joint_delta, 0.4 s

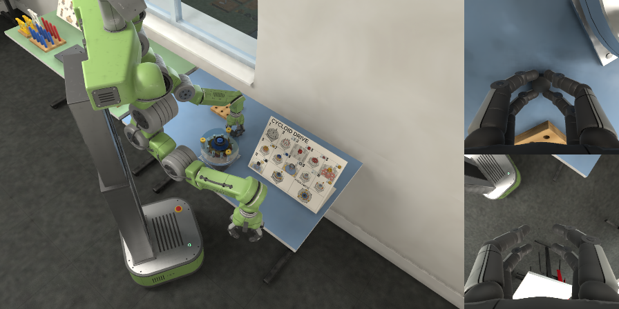R joints 58 -27 89 54 112 156 87, 284 -519 354, -1 0 -100, 85 -52 0, 34, tips 18 -25 146, 18 25 147, -18 25 146, -18 -25 146. L joints 2 22 6 39 158 79 146, 528 210 16, 1 0 -100, -99 17 -1, 7, tips 19 11 145, 18 -13 145, -18 -12 145, -18 10 146. Torso joints 847. Base. Camera 17 -1002 1462, 24 58 -78, 94 -34 4

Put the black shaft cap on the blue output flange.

R500500500500500500500499t500500500i500500500m500500500r500500500 L499474525530487535488501t499499500i500500500m500500501r500500499
